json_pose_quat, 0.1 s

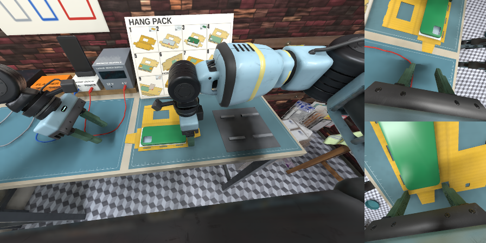R 444 -59 13, 0 -11 -99, 100 -1 0, 82. L 446 229 59, 0 -47 -88, -100 0 0, 50. Base. Head -6 52. Camera 209 -8 379, 61 -6 -79, -11 -99 0
{"right": {"position": [0.444, -0.059, 0.013], "rotation": [0.038, 0.709, 0.703, -0.040], "gripper": 0.082}, "left": {"position": [0.446, 0.229, 0.059], "rotation": [0.171, 0.687, -0.685, 0.170], "gripper": 0.050}, "base": [0.000, 0.000, 0.000], "head": [-0.106, 0.906]}

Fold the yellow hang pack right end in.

{"right": {"position": [0.444, -0.057, 0.014], "rotation": [0.088, 0.705, 0.698, -0.086], "gripper": 0.079}}
